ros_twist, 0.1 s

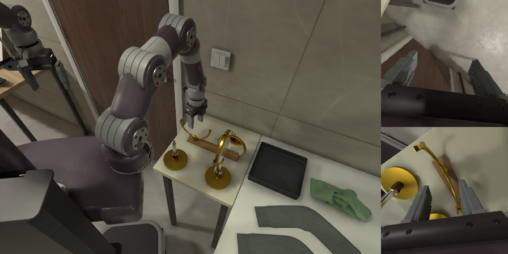R 382 -417 139, 0 0 -100, 62 -79 -1, 51. L 338 92 419, 0 0 -100, 0 100 0, 94. Base. Camera -332 -322 891, 67 -7 -74, -10 -100 0

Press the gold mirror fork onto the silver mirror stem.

right_twist: {linear: {x: -0.002, y: 0.001, z: -0.139}, angular: {x: 0.00, y: 0.00, z: 0.00}}
right_gripper: {position: 0.056}
left_twist: {linear: {x: -0.004, y: 0.003, z: 0.001}, angular: {x: 0.00, y: 0.00, z: 0.00}}
left_gripper: {position: 0.094}
cmd_vel: {linear: {x: 0.000, y: 0.000}, angular: {z: 0.00}}
